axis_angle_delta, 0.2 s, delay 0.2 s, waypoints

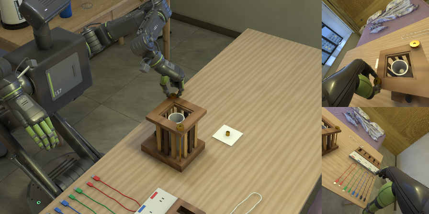R 368 -327 307, 0 0 -100, 100 0 0, 96, tips 15 -12 123, 21 106 124, 4 106 125, -13 107 122, -28 104 102. L 510 147 212, 0 -1 -100, -85 -52 0, 10, tips 14 -29 124, 16 -63 125, 6 -45 63, -10 -43 56, -22 -42 51. Base. Camera 1194 -809 1128, -47 61 -64, 80 59 -3

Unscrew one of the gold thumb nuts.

right position: 0.0 0.0 0.0
left position: -0.1 0.0 0.2; rotation: 0.80 0.58 -0.16 0.4; gripper: 0.0; thumb: 0.4 -1.6 -0.5; index: 0.2 1.6 -0.5; middle: 0.0 0.0 -0.1; ring: 0.0 0.0 0.0; little: 0.1 0.1 0.0
base: 0.0 0.0 0.0
